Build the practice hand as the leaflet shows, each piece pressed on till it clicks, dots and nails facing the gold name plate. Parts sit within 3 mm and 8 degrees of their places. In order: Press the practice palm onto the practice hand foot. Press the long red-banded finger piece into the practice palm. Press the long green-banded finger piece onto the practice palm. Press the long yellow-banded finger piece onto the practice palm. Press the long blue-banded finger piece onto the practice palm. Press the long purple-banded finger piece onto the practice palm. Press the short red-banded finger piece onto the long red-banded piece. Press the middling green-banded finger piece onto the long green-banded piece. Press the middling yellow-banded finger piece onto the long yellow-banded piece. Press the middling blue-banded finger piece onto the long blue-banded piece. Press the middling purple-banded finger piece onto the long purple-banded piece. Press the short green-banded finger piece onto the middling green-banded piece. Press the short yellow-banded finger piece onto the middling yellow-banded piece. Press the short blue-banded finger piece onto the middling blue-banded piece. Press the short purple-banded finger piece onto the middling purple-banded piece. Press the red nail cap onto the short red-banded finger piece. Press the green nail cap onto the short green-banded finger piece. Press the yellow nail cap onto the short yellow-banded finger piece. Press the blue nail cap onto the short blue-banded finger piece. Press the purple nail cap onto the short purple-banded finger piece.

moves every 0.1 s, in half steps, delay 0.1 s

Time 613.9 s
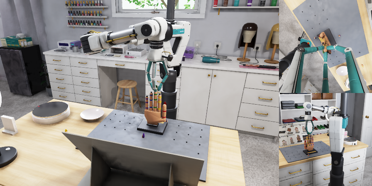C524 R518596483502600502402502479011t500489699i509505698m488507698e439545517

R501518503t499512496i486492495m518487492
Rt499512496m519487492
Rt499514495i485491493m521486490
R503510504t499516494i482489492m524484489
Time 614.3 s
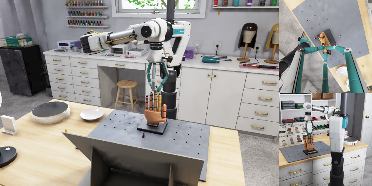C524 R518597483502600502402502479010t500490698i508505698m487507698e438545517

Rt499518493i479488491m526483488
Rt499518493m525483489
Rt499517494
R501506503t499509497i490494496m513491495
R501502503t500499500i500500501m501500500
R503498504i501500500m499500500
Rt500499500i501501500m499500500
Rt500498500i501501500m499500500
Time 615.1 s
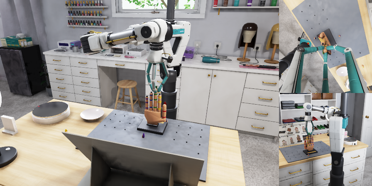C524 R518597483502600502402502479013t500489698i509506698m485508699e438546517

R501496503t500497500i502501500m498501500
R501484503t500497500i503501500
R501466503
R498446504t500497500i504502500
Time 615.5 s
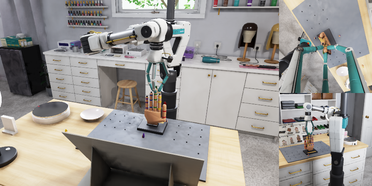C524 R518596483502600502402502479019t500485698i512507698m483509699e439545517

R489432504t500497501i503502501m501500501
R462438500t500497501i503502501
R424458497
R390486494
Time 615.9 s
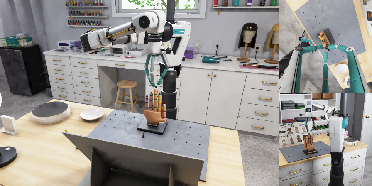C524 R513586483502600502402502479023t500482699i515509699m484509700e437543519

R370510493500498500500m499500500
R366526494t500499500i501501500
R368536493499496502500
R371544492t500498500i502501500m499501500e447468606
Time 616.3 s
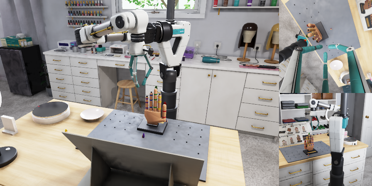C524 R492590481502600503402503478025t500481699i516510699m483509700e425538536

R371548492
R373550493497498501500t500498500m498501500
R373552493497498501500t500499500i501500500m499501500
R375554493t500499500m499501500
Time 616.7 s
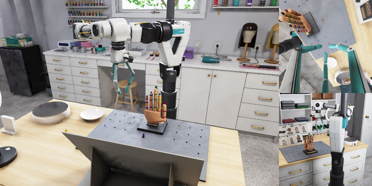C524 R470598479502600502403502477029t500479699i518510699m482510700e419533551

R375556493497498501500
R375558493i501501500e488486552
R375560493496498503500e491494542
R375562493
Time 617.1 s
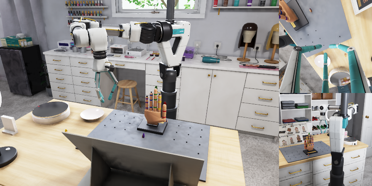C524 R450608477502600501403502476031t500478699i519511699m481511700e417530560

R377562492498496504500
R377564492
R380566491499496502500
R382570492497498501500
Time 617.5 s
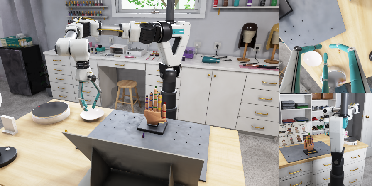C524 R432617476501600501403501474031t500478699i519511699m481511700e416530562

R384572493
R388574493496498503500e502522477
R395576492e504530469
R414572494
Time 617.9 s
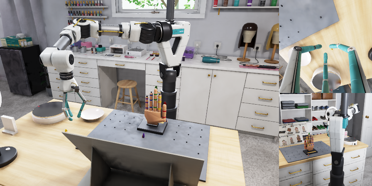C524 R413630474501600501404501473031t500478699i519511699m481511700e417531561

R440564496
R467550500
R487532500
hold
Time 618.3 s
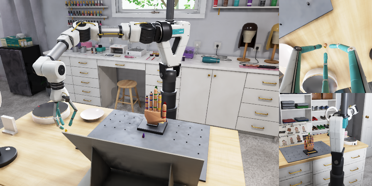C524 R402641473500600500404500473031t500478699i519511699m481511700e417535556

R503504504
hold
hold
hold
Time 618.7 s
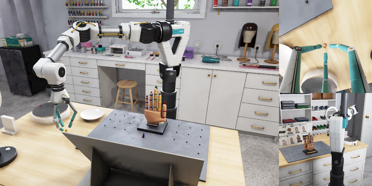C524 R402642473500600500404500473031t500478699i519511699m481511700e417535556

hold
R503510504
R503524504500498500500
R503538504
R504542502t500502500i498498500m503498500
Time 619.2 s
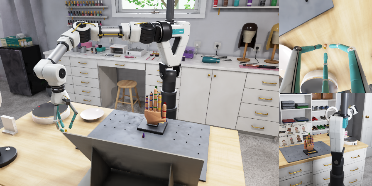C524 R402645474500600500404500472031t500478699i519511699m481511700e418535555

R504536502t500508500i493496500m505497500
R504524502t500505500i496497500
R503512504t500505500i496498500m505497500
Ri498499499m502498499
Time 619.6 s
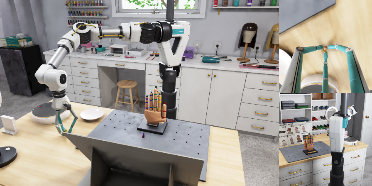C524 R403650473500600500404500472018t500485699i514508699m487508700e418536553

R503500504t500506498i492496497m507496497
Rt500504500i496498500m504498500
R502494501t500501500i501500500m500500501
R501486503t500504499i496497498m505497498
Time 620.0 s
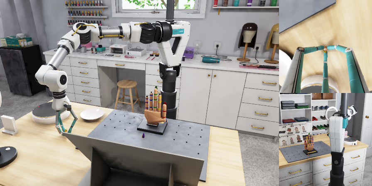C524 R403651473500600500404500472013t500487700i512507699m489506700e418536553

R501474503t500508497i490494496m511494495
R503460504
R503446504t500505498i492495497m507496497
R503440504t500504499i494496498m505497499
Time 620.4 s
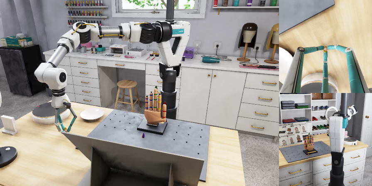C524 R402646474500600500404500472011t500488699i511507699m490506698e418535555

R504454502
Rm505497498
R504488502
hold
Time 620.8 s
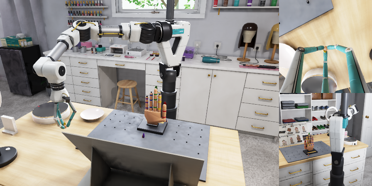C524 R402640474500600500404500472012t500488699i512507699m490505699e417534557

hold
hold
R522480504
R546462506500502500500e497498510
R578440508500506500500e496494518
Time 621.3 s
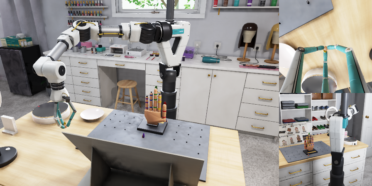C524 R404639474500600500404500472012t500488699i512507699m490505699e417533558

R602428509500510500500e496490522
R619422510500516500500e498490514
R628422510501522498500i494495498m506498498
R632422512501526498500
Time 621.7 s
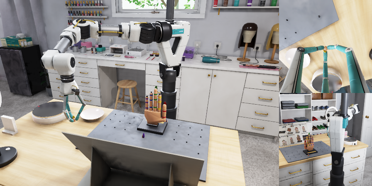C524 R420628475499600499402499478012t500488699i512507699m490505699e416531562

R634422513501526498500
R634424513502526501500
R634426513502528501500
R634428511501528498500e506510469
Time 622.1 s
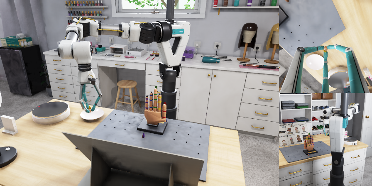C524 R441616476499600499400499493012t500488699i512506699m491506699e417529561

R636430512501528498500e508516460
R636430512501528498500t500505498i492495497e511520450
R636430512501528498500e517522437
R636432512500528500500m506497498e523526424
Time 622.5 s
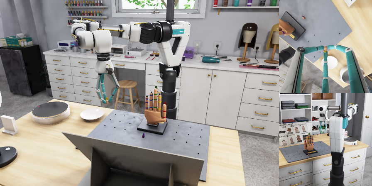C524 R460606478500600499400500507012t500488699i512507699m491506699e418531556

R638434513500528500500
R641436512500526500500i491494497
R641440512503526499500
R641442512501526498500t500505498i491494496m507497497
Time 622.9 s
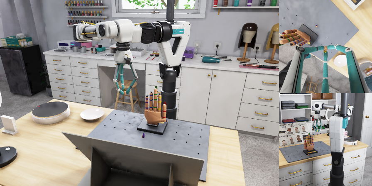C524 R482596479500600499402500522011t500488699i512507699m491506699e422536543

R642446514501526498500
R643454515500524500500t500506498m507496497
R643466515500520500500
R621496511i490494496e577520413
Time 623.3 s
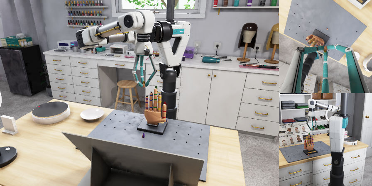C524 R508587481500600500407500537011t500488698i512506699m491505698e437543519

R591524510
R551550509
R523560507500502500500i490493496
R506548505
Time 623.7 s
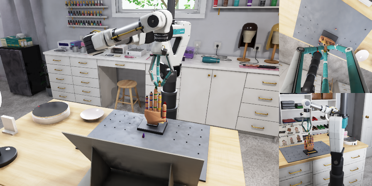C524 R523591482500600500409500541011t500488698i511507698m491505698e444546511

R501530503
R501512503
hold
hold
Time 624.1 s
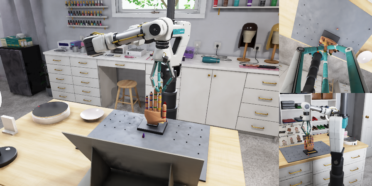C524 R523596482500600500409500541011t500488698i511506698m491505698e443547512

hold
hold
R501500507495500497500
R500504509490502497500
R498510508
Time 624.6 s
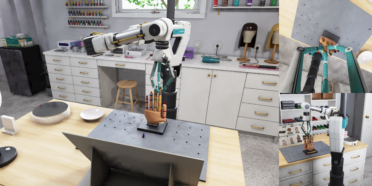C524 R523597482500600499409501542011t500488698i511506698m491505698e442546513

R499510506
R500510504
R503508504t501507498i489492495m507497498
hold
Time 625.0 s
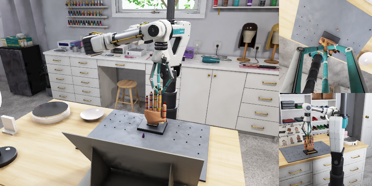C524 R523598483501600496409502542011t500488698i511506698m491505698e441546514

hold
Rt501507498i490493496
hold
R501498503
hold
R501500503t501512496i484488493m514493494
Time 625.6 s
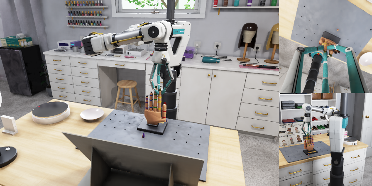C524 R523599483501600496409502542011t500488699i511506698m491505699e441547514

R501502503t501518493i477484489m522489490
R501508503t501518493i477484488m522489490
R500514504t501518493i476484488
R500516504t501517494
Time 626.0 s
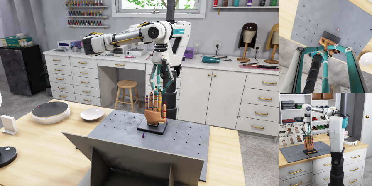C524 R523600483501600496409503542009t500489698i511506698m492505698e441547514

R501514503t501517494m520489491
hold
hold
R502504501t501513495i482488492m514492494
R502500501t500504499i494496498m505497499
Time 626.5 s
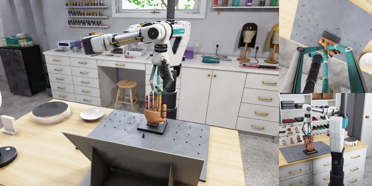C524 R523601483501600495409503542009t500489698i511506698m493505697e441547515

R502498501t500499500i501500500m499500500
Rt500499500i501501500m499501500
R501498503t500498500i501501500m499501500
R501494503i501501500m499501500
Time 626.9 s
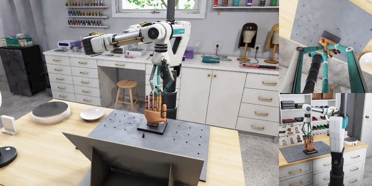C524 R523601483501600496409502542013t500487698i513507698m490506698e441547515

R501476503t500499500
R503454504500496500500
R508426511500484500500i500499500
R515406520500466500500
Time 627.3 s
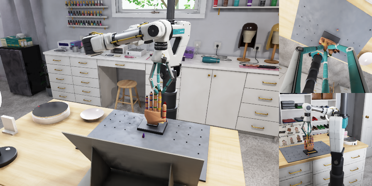C524 R522597483501600496409502541016t500485698i514508698m489507698e441547514

R526410534501446503500t500498500i501500500m497501500
R535430548500432504500t500498501i501501501m497502501
R540480555502420505500t500498501m496502501e524494478
R541526553500414504500i501501501e511506490
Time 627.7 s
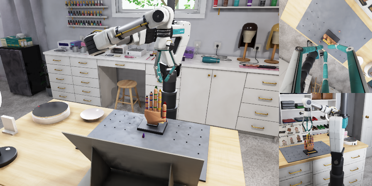C524 R527584489501600496400501507020t500483699i515508699m486508698e447544508

R535566548503410504500t500499500m498501501
R528588540503408504500t500501500i499500500
R519600529504406502500t500500501i499500500m500500501
R516604523502406501500
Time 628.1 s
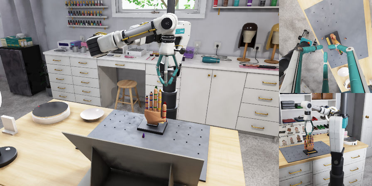C524 R532596495500600498410499457022t500483700i515508699m484509700e449548507

R512606517502406501500t500499500
R509606513502406501500
R508606511502404501500
R506608510502406501500
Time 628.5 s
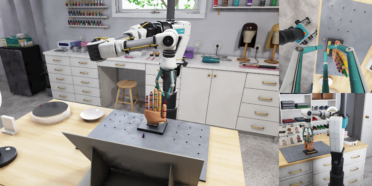C524 R534614497500600499444499417022t500482700i515508699m485509700e447554509

R503610508500414500500
R504610506500428500500
R503598504500450500500
R503580504500472500500
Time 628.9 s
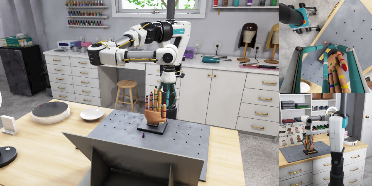C524 R534632498500600500484500401022t500482700i515508699m485509700e447559511

R501552503500488500500
R501528503
hold
R503502504
